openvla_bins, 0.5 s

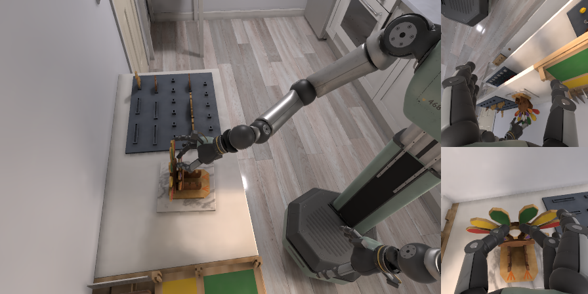R -135 44 901, -86 32 41, -3 -82 57, 16, tips 0 -18 144, 23 78 145, 0 16 146, -23 78 145. L 326 301 749, -34 28 90, -69 57 -44, 126, tips 0 76 145, 23 -74 147, 0 -74 147, -23 -74 147. Base. Camera 954, 4 -58 -81

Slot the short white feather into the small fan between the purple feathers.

128 131 134 128 128 128 2 128 128 128 128 128 128 128 128 128 128 128 128 128 128 128 128 128 128 255 128 128 128 128 128 128 128 128 128 128 128 128 128 128 128
